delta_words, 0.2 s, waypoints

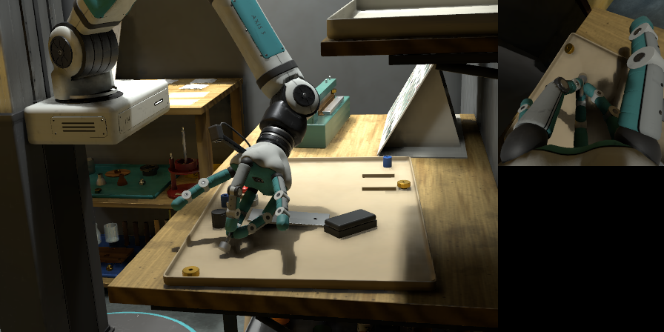R -45 397 1007, -44 62 -66, 34 79 51, 2, tips 0 -8 147, 98 -32 140, 7 8 147, -5 7 147, -98 -32 141. Base. Camera 438, -2 29 96, 100 6 0

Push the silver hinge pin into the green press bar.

R down 4 tipaway 0 close 2t500505497i502499498m498497498r502495497l499499499 B500500500
